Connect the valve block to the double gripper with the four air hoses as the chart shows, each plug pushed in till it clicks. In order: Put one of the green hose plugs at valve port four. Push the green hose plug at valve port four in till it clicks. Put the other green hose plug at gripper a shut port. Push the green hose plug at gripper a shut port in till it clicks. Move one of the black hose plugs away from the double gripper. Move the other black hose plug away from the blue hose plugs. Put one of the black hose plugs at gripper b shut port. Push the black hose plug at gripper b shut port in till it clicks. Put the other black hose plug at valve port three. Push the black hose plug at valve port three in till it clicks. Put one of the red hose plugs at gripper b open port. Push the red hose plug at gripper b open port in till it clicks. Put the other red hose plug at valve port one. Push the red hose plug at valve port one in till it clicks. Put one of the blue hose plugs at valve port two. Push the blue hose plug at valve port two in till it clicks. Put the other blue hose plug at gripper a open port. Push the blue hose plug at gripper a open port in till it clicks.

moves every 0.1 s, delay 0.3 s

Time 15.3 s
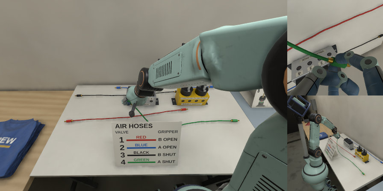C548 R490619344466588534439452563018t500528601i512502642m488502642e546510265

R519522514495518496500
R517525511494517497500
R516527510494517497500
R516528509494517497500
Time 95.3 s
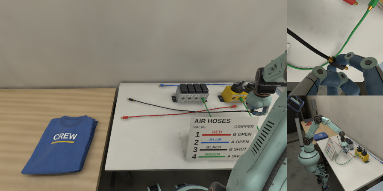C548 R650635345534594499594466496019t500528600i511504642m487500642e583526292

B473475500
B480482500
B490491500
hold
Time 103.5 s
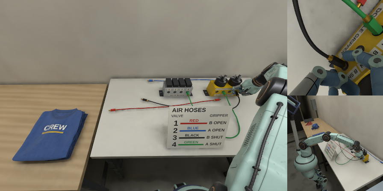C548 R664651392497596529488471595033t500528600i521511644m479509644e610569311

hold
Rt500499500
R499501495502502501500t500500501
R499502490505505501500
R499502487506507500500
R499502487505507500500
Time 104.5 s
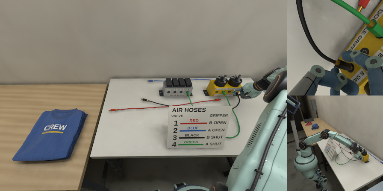C548 R663652387499593537497463593033t500528603i520511646m480512646e608559307

Ri496498501m504498501
Ri491495496m509495496
Ri491495496m509495496
Ri491495496m509495496
Ri491496495m509495495
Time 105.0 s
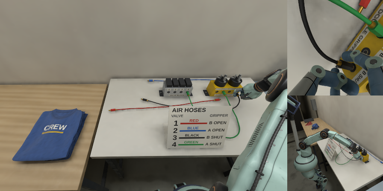C548 R663652387499593537497463593031t500528603i519510647m481511647e608559307

Ri491496495m508495495
Ri491496495m509496495
Rt500500499i491497495m509497495
Rt500499499
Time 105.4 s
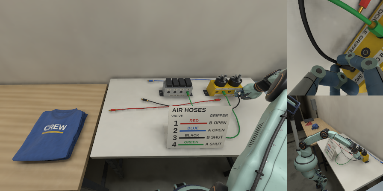C548 R663652387499593537497463593017t500528603i510505642m491505642e608559307

hold
Rt500499499
hold
hold
R501499502
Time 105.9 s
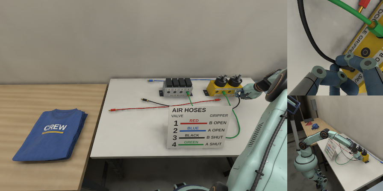C548 R663652387499593537497463593015t500527601i509504642m491504642e608559307

R502499505
R502498507
R502498508
R502498509
R501500509t500500497i491503497m508503497
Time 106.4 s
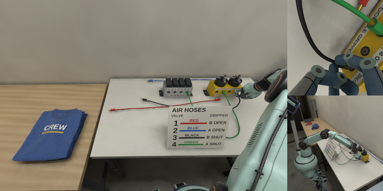C548 R664652388499593537498463593014t500527601i510501641m491501641e608561308

R500500509i493504499
R499500509i494506500m507506499
R498500509t500500499i495507500m504506500
R498500510i495509501m504507501
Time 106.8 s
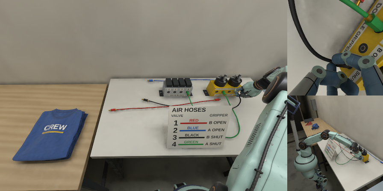C548 R664651390499593537497463593015t500527599i510496639m491496639e609563309

R499499510i496510501m503509501
R500499510
hold
R500501508
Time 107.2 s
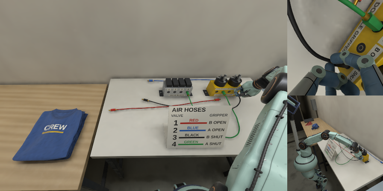C548 R664651392499593537497463593017t500527598i510493638m491493638e609563310

hold
R499500506
R499500503
R499501498
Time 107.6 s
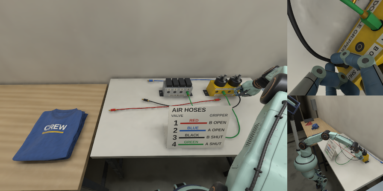C548 R664651392499593537498463593016t500527598i510494638m491495638e609564310

R500501495
R500500495
R500500496i495503499
R500500497t500500501m505502498
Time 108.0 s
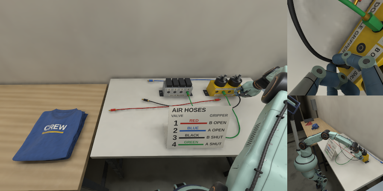C548 R664651390499593537497463593014t500527598i510500640m491500640e609562309

Rt500501502m504501498
Ri496500498m504501498
Rt500501502i496500498m504501498
hold
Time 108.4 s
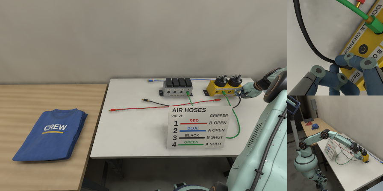C548 R664651389499593537497463593016t500527599i510504641m491504641e609561308

Rt500499498i504502499m496502499
Rt500499499
Rt500499499
Rt500499499i504503499m496502500
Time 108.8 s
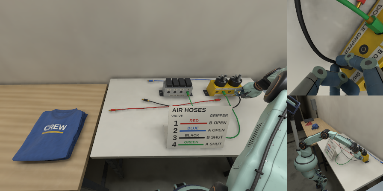C548 R664651389499593537497463593017t500528600i510505641m490505641e609561308

Rt500500499i507505503m492505503
Ri508506504m492506504
Rt500501501i505504503m494504503
Ri503503502m497502502
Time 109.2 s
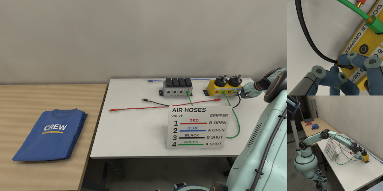C548 R664651389499593537497463593024t500527598i515508641m485508641e609561308

Rt500500502i502501502m498501502
Rt500500502i502501502
Rt500501503i502501502m499501502
hold
Rm499501501
R500499500
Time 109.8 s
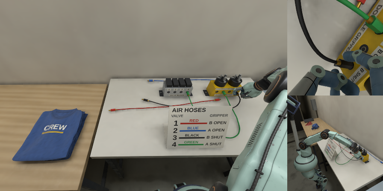C548 R664651389499593537497463593038t500529602i523513646m477513646e609561308

R497491499
R494481498500499500500
R490468497500496500500
R486461496500493500500
R479457495499491500500
R470460495499490501500
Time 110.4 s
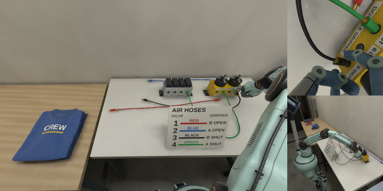C548 R662646388499593537496463593039t500529602i523513646m477513646e606555306

R459469497499489501500
R451481498499488500500
R447494499499489500500
R445501500499489501500
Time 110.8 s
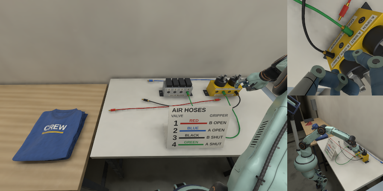C548 R651628386494593537484463591039t500529602i523513646m477513646e598542302

R445505501499489501500
R446507501500489501500
R445507500500488500500
R446506499499488500500
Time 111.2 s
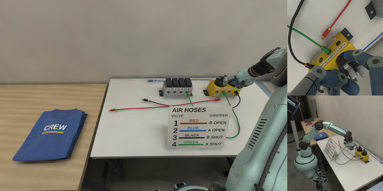C548 R629626385488593534469464588039t500529602i523513646m477513646e587534300

R446504499499489501500
R446502499499489501500
R445501499500489500500
R446501499500489500500
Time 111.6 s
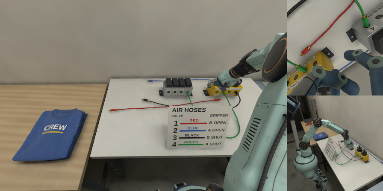C548 R605629385483593531454464581039t500529603i523513646m477513646e577529299

R445500500499489500500
R446500501499489501500
R446500501500489501500
R445500500500489500500
